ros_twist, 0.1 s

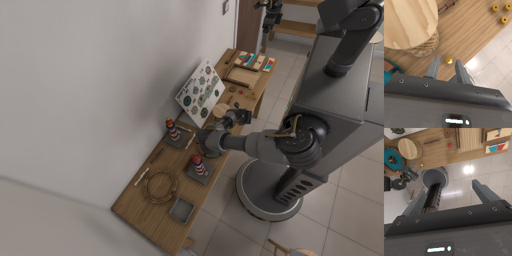R 340 -348 504, 0 0 -100, 0 -100 0, 110. L 371 -103 69, 31 -44 -84, -82 -58 0, 36. Base. Camera 166 597 1118, 36 -41 -84, -87 -48 -14

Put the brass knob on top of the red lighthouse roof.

right_twist: {linear: {x: 0.000, y: 0.000, z: 0.000}, angular: {x: 0.00, y: 0.00, z: 0.00}}
right_gripper: {position: 0.110}
left_twist: {linear: {x: -0.015, y: -0.047, z: -0.032}, angular: {x: -0.08, y: -0.08, z: -0.03}}
left_gripper: {position: 0.036}
cmd_vel: {linear: {x: 0.000, y: 0.000}, angular: {z: 0.00}}
